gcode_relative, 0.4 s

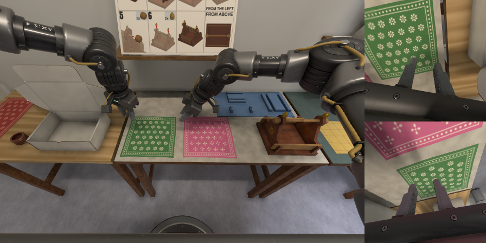R 566 -1 116, 6 48 -88, -99 12 0, 32. L 541 227 146, 8 6 -100, 41 91 8, 32. Base. Head 0 50. Camera 127 0 598, 64 0 -77, 0 -100 0

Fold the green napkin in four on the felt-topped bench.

T1 G91 G1 X14.9 Y14.4 Z-17.2 A0.7 B0.1 C-0.4 S31.9
T2 G91 G1 X12.9 Y5.5 Z-17.3 A3.5 B3.6 C-15.9 S32.3
